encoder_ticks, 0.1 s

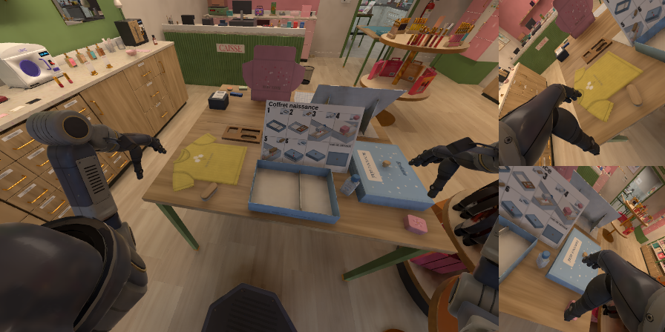R joints 51 59 -29 92 42 -104 -1, 522 -389 246, 0 0 -100, 100 0 0, 96, tips 15 -12 123, 21 106 124, 4 106 125, -13 107 122, -28 104 102. L joints 67 47 -21 111 47 -115 -12, 396 424 224, 0 0 -100, -100 0 0, 96, tips 15 12 123, 21 -106 124, 4 -106 125, -13 -107 122, -28 -104 102. Torso joints 580. Base. Head 14 48. Camera 110 19 620, 65 17 -74, 25 -97 0
2633,2724,1721,3098,2528,867,2034,96,15,-12,123,21,106,124,4,106,125,-13,107,122,-28,104,102,2805,2579,1806,3306,2588,735,1917,96,15,12,123,21,-106,124,4,-106,125,-13,-107,122,-28,-104,102,580,0,0,2048,2211,2589

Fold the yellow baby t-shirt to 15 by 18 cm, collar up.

2634,2724,1721,3098,2528,867,2033,96,15,-12,123,21,106,124,4,106,125,-13,107,122,-28,104,102,2805,2579,1806,3307,2588,734,1918,96,15,12,123,21,-106,124,4,-106,125,-13,-107,122,-28,-104,102,580,28,55,2061,2211,2589
